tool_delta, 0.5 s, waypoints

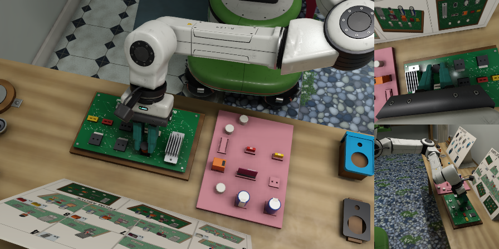R -94 662 301, -12 89 -44, -97 0 25, 19. Camera 1499, -1 89 46, 100 1 0

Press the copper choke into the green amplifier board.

R495500510500500500481
